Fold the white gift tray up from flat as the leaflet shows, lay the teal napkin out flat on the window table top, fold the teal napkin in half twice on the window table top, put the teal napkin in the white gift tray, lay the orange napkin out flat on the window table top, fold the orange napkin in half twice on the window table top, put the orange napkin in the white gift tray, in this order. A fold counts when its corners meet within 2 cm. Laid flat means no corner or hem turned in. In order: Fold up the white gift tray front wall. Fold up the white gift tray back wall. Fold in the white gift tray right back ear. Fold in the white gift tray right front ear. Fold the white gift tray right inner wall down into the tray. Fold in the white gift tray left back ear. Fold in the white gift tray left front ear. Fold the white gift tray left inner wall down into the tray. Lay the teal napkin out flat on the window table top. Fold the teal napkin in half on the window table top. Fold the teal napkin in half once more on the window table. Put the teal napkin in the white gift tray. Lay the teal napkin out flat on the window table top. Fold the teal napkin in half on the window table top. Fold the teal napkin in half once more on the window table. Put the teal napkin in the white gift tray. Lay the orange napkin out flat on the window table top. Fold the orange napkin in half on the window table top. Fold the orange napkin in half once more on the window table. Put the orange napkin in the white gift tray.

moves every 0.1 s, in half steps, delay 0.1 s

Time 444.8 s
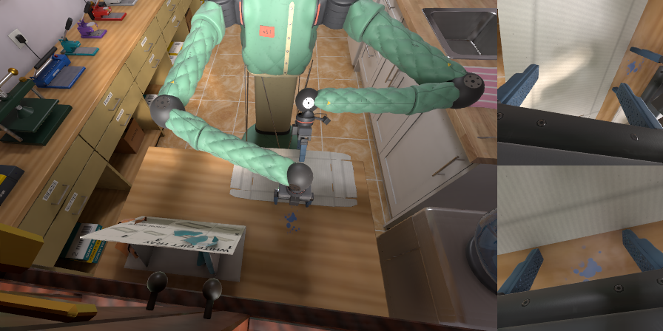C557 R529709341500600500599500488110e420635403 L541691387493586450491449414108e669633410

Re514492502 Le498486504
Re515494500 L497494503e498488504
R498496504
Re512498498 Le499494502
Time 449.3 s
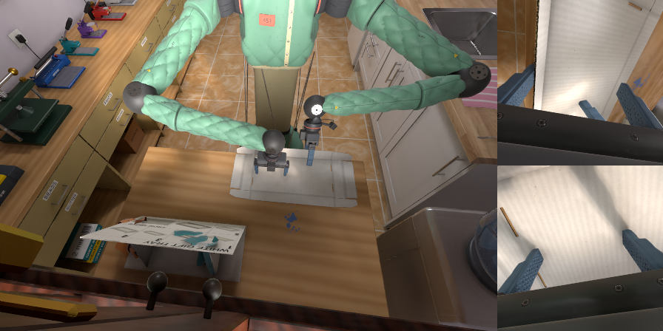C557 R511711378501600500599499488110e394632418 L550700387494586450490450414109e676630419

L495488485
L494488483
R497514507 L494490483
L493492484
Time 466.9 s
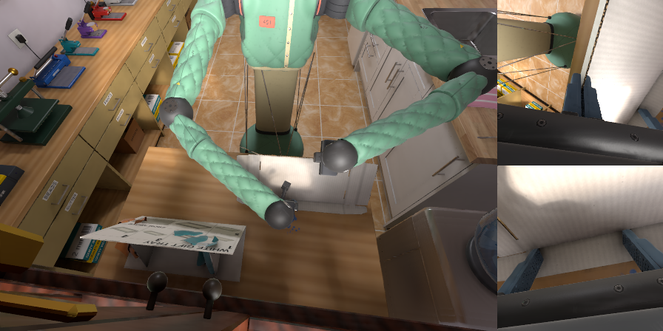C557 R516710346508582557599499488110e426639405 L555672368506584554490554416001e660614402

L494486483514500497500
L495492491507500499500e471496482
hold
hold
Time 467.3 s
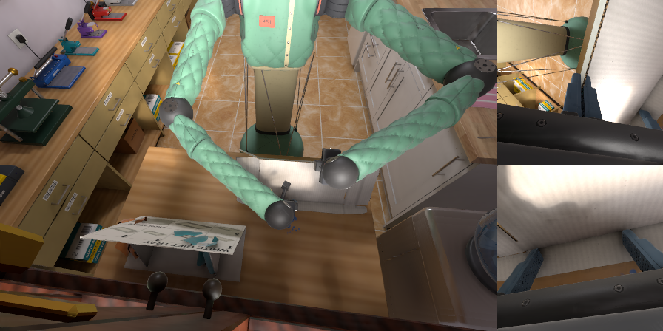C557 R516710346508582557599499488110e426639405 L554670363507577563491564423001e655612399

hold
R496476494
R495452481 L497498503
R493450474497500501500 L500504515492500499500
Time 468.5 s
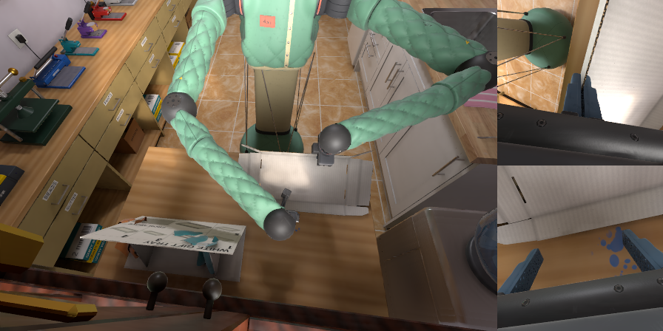C557 R514702329506587548599499488110e432631401 L556683379504595532490532406001e669613409

R498510504 L503556536465500505500
R500512511 L502560531466500504500
R501516513 L501562524469500502500e513528516
R501520513 L499560519469500502500
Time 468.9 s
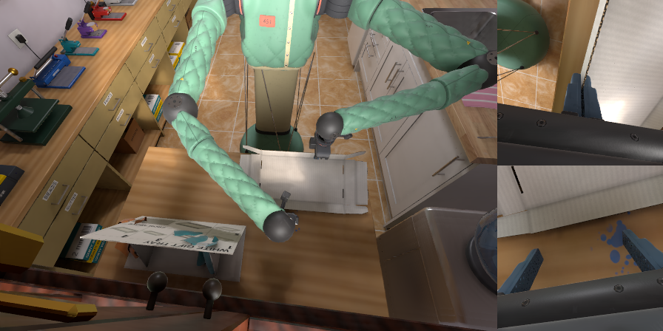C557 R514704329506588547599499488110e432632401 L557695386500600507489507401001e676617415

R502520512 L497554512471500503500
R501516509 L498542510477500504500
R499510508 L499530508482500501500
hold
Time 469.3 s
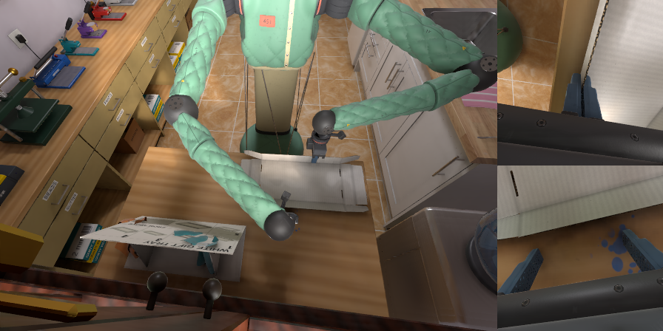C557 R515709331506588547599499488110e432635402 L557707389498599487489486402001e678623419

R498498504 L498502504
L499500502
hold
L499498502500500500515
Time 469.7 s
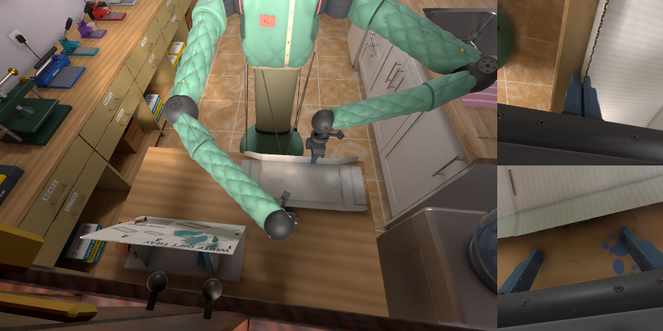C557 R515710331506588547599499488110e432635402 L557709389497598483489482402001e679625419

R498496504 L499498502501500498500
R499496508 L499498502503500499528
R498496510 L497496501503500499500
R498496510 L498496499504500500514
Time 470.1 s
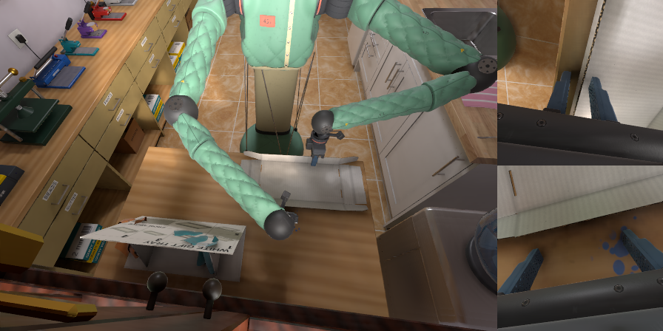C557 R515710332506588547599499488110e431635402 L557709389497599484489483402033e678625419

R499496508 L498496495504502500500
R499498508 L497496490507500499526
R500498511 L496496483510500497500
R500498511 L496496477512500498531
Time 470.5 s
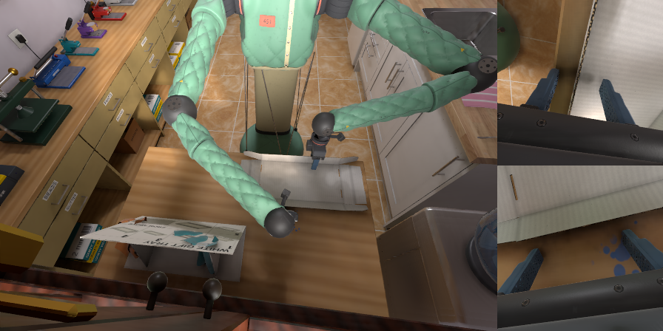C557 R515710333506588547599499488110e430635403 L557709388498599488489487401068e678624418

R500498511 L497496475512500498500
R500498511 L497496475512500498516e482494482
R498496510 L495496481509500499500
R499496508 L494496487507500499500
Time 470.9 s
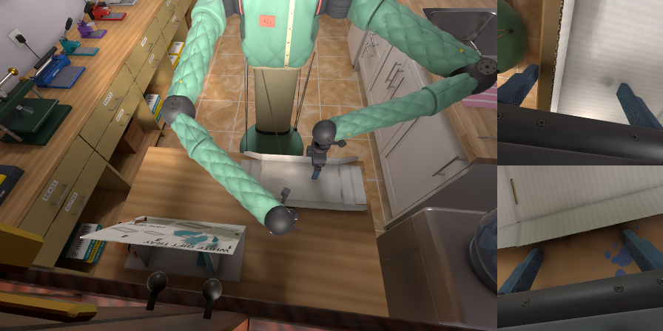C557 R515710335506588547599499488110e429635403 L557709382499600496489496401110e675623416

R501498509 L497504497507500499500
R501498509 L499508502509500499500
R499496508 L500510504512500498500
R500496506 L498508504512500498500
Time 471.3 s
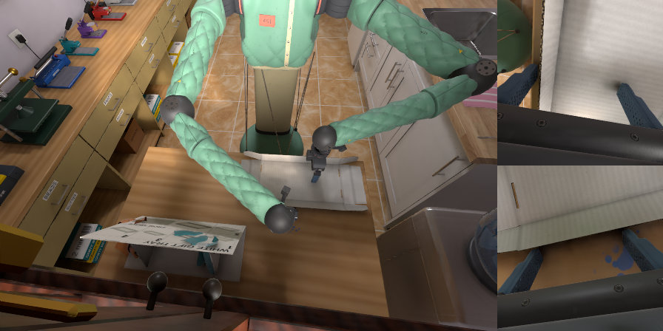C557 R515710336506588547599499488110e428635403 L556710380500600502489502401110e673623414

L497506503
hold
L498508504
hold
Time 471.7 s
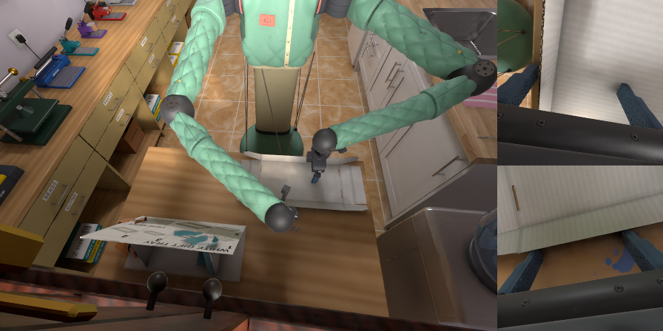C557 R515710337506588547599499488110e428636403 L556710380500600506489506401109e672623413

R498496504
R499492508
R499486513
R500482517
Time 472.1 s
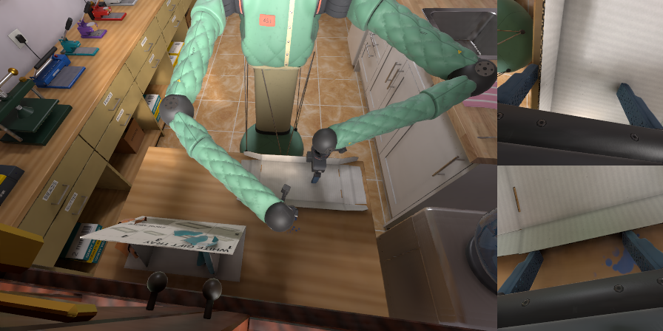C557 R515709337506588547599499488110e428636404 L556710380500600506489506401109e672623413

R500482522
R500484522
R503484520
R503486520497502501500
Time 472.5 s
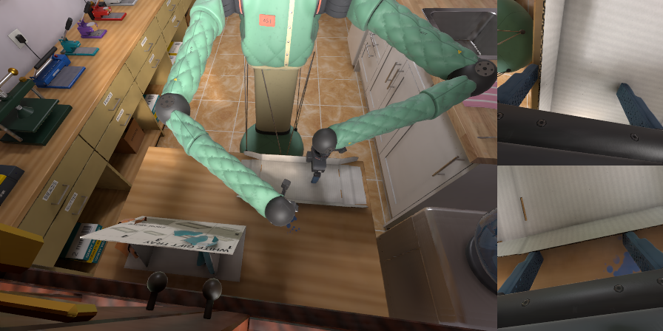C557 R515706341506588546599499489110e425634404 L556710380500600506489506401109e672623413

R502488522493500501500e492492499
R503490525488500502500 Le489506491
R504492527487500501500
R504496527487500501500
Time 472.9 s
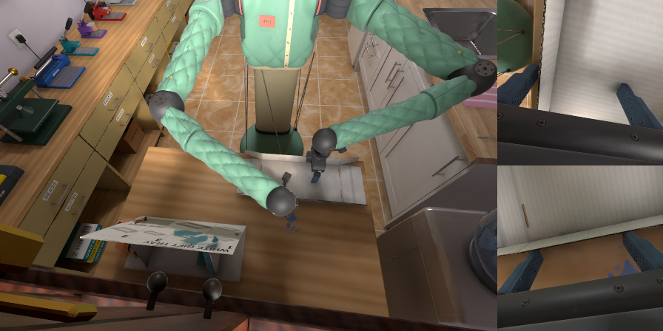C557 R516705345505591540599500488110e420632405 L556710380500600506489505401109e672623413

R502502527485500500500
R501504524482498501500
R502506522482498501500
R501506520485498500500
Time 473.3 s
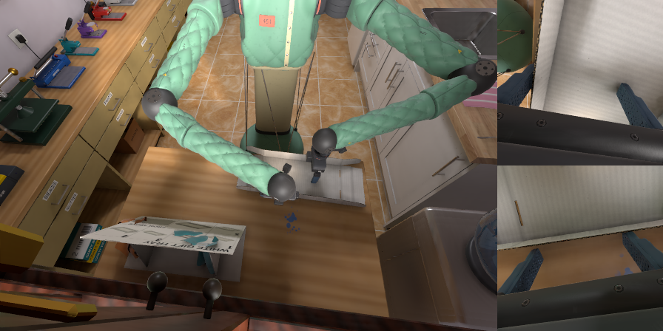C557 R517706349504596528599500487110e414631407 L556710380500600505489505401110e672623413

R501508520487496501500
R501508518488496502500
R501506513491498501500
R499506508
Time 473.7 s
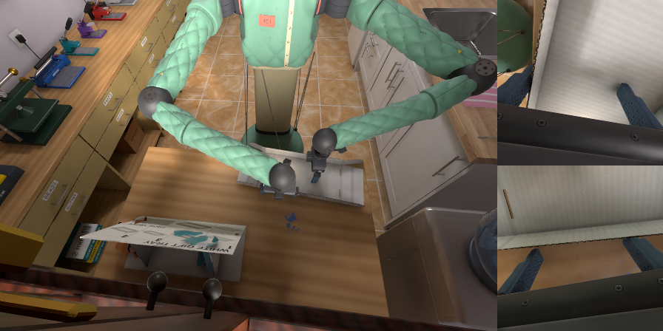C557 R517708351503598518599499487110e410630408 L556710380500600505489505401110e672623413

R499506508
R499504508502496501500
hold
hold
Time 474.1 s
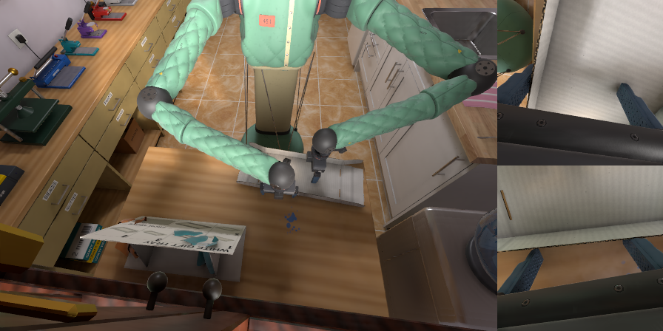C557 R517708352503599517599499487110e410630409 L556710380500600505489505401110e672623413

R499490497 L498510504
R497480490 L498514504
R497472490 L498518504507500499500
R497472501 L498522504
R499482513
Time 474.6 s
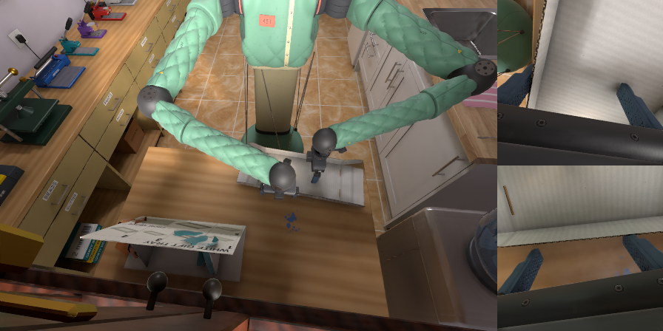C557 R517706350503598517599499488110e410629408 L556710380500600505489505401109e672623413

R501492520
R501498524
R500500526
R500504526
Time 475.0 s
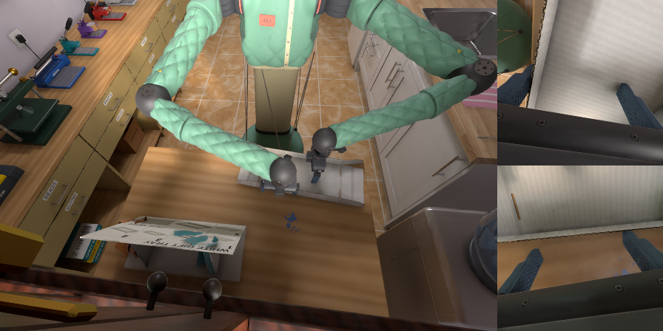C557 R517703353502599517599500487110e409628408 L556711380500600504489504401109e672623413

R501508524
R499512523
R499516519
R500518517499498502500
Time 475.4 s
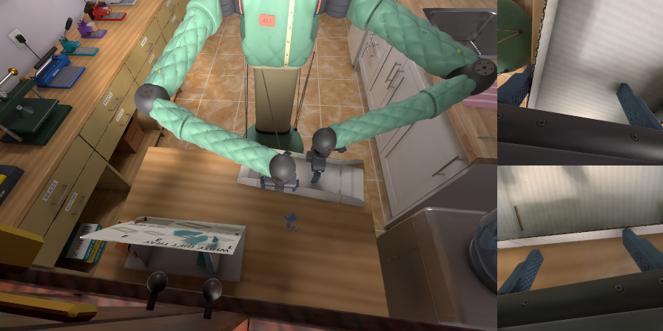C557 R518705357503599517599499487110e408629409 L556711380500600504489504401109e672623413

R498518514497498501500
R497518512497498503500
R497520512497498503500
R497522512
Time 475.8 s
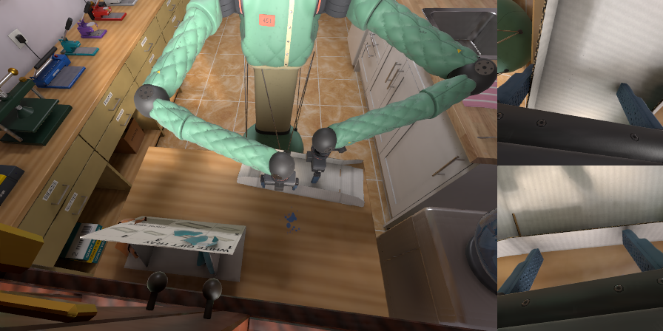C557 R518707359504599514599498488110e407630410 L556711380500600504489504401109e672623413

R498524510
R496522509
R497522507
hold
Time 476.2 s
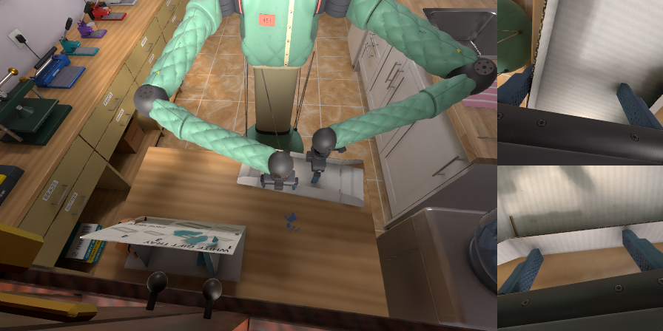C557 R518708360506599513599496487110e406631411 L556711380500600504489504401109e672623413

hold
hold
hold
R496508505
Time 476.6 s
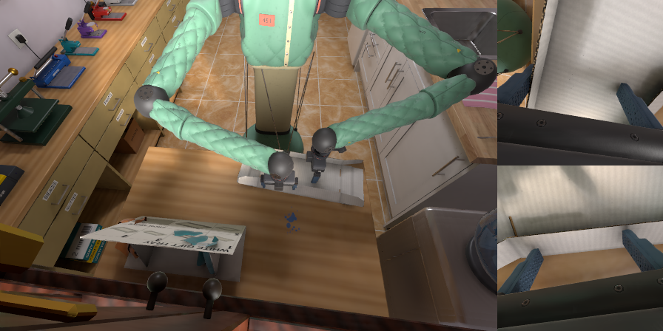C557 R518708360506599514599496488110e406632411 L556711380500600504489504401109e672623413

R496500500
R495490496
R494482489500498506489
R493478480
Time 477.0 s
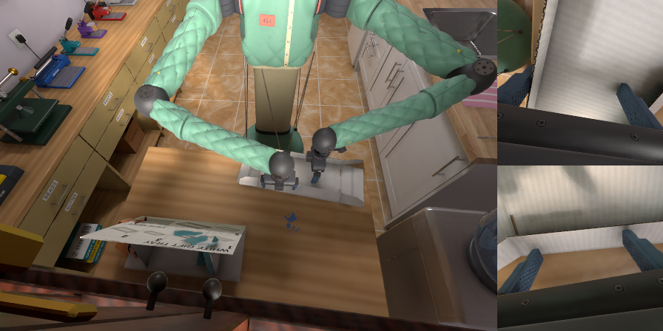C557 R518707359504599514599497488110e406631410 L556711380500600504489504401109e672623413

R494478472498500504467
R494484467
R492488467500500500483
R487488473497502501500
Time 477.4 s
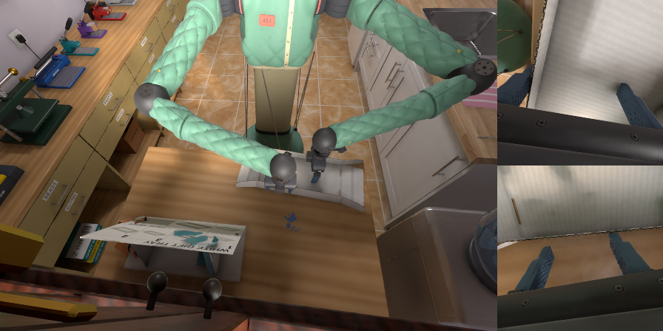C557 R517704354502599513599499488077e408628409 L556711380500600504489504401109e672623413

R480484481495504502474
R471478482493506501500
R461474480491508501479
R442480488488508502500
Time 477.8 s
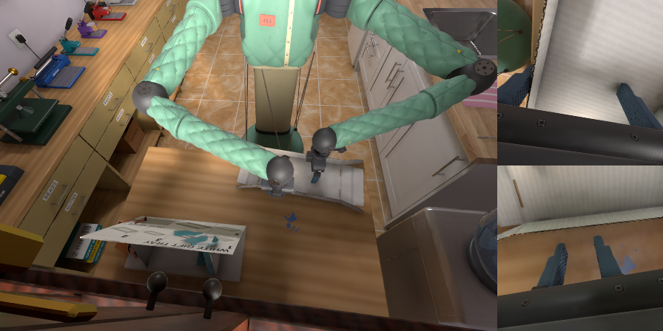C557 R514700348502599511599500486038e407626409 L556711380500600504489504401109e672623413

R426490496490508503487
R417496503491508501500
R416496505493508501494
R434496508495506502500
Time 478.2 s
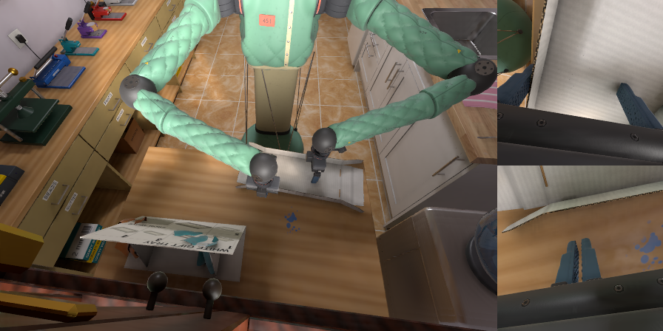C557 R499698347501600503598500480007e395623415 L556711380500600504489504401109e672623413

R455498505496504500500
R478498502
hold
R499498502
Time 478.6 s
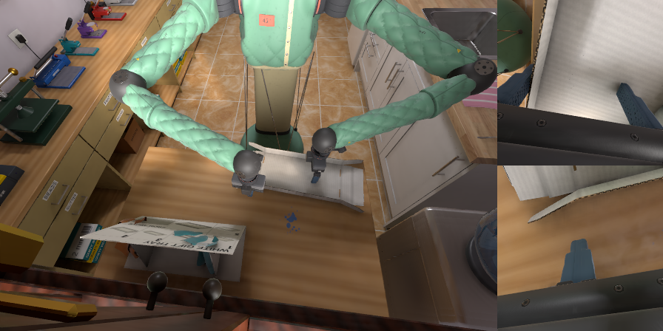C557 R489698347501600500597499477000e387622420 L556711380500600504489504401109e672623413

hold
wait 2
R492506510
R482514518
R472522526500502500500
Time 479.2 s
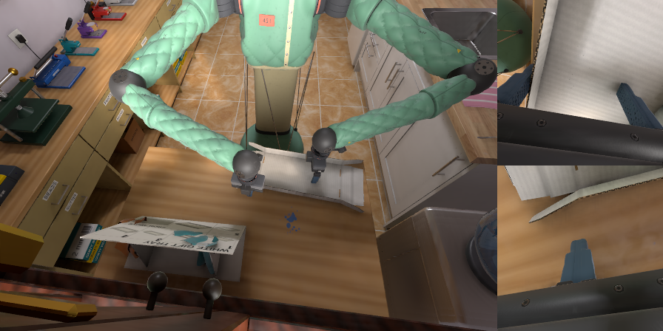C557 R488698348501600500597499477000e386622420 L556711380500600504489504401109e672623413

R470528531
R473538530
R484540528
R487530538
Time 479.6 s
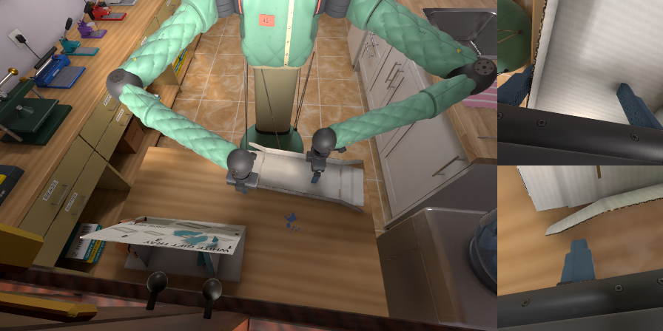C557 R483705354501600500597499476000e381625425 L556711380500600504489504401109e672623413

R488512551
R498500559e481498516
R508498561
R521496554
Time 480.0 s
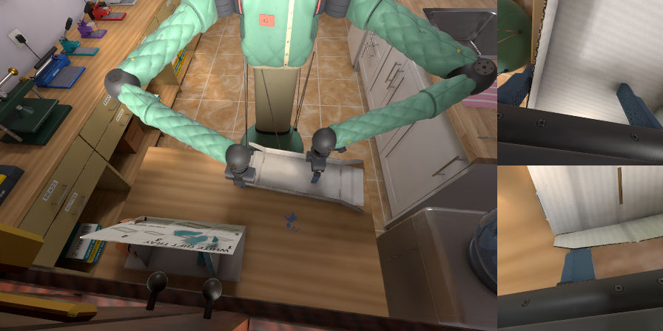C557 R481709364501600500597499476000e377626429 L556711380500600504489504401109e672623413

R532500550
R540498540
R547498534
R554498522
